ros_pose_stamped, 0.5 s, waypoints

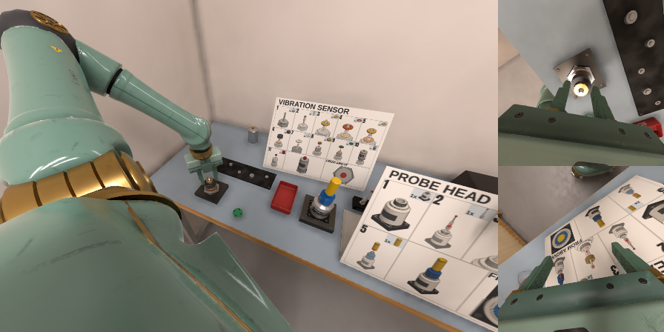R 547 -226 250, 0 0 -100, -5 100 0, 110. L 271 459 77, 0 -1 -100, 95 -30 0, 39. Base. Head 48 45. Camera 111 61 545, 47 53 -71, 74 -67 0
right_pose: {position: {x: 0.5474, y: -0.2260, z: 0.2497}, orientation: {x: 0.026, y: -1.000, z: 0.000, w: 0.000}}
right_gripper: {position: 0.1100}
left_pose: {position: {x: 0.2710, y: 0.4586, z: 0.0767}, orientation: {x: 0.806, y: 0.592, z: -0.004, w: 0.002}}
left_gripper: {position: 0.0392}
base: {forward: 0.0000, left: 0.0000, turn_left: 0.000}
head: {pan: 0.836, tilt: 0.784}

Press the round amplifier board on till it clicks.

right_pose: {position: {x: 0.5476, y: -0.2262, z: 0.2497}, orientation: {x: 0.026, y: -1.000, z: 0.000, w: 0.000}}
left_pose: {position: {x: 0.2711, y: 0.4558, z: 0.0987}, orientation: {x: 0.726, y: 0.687, z: 0.000, w: 0.001}}
left_gripper: {position: 0.0505}
base: {forward: 0.0001, left: 0.0000, turn_left: 0.000}
head: {pan: 0.832, tilt: 0.783}
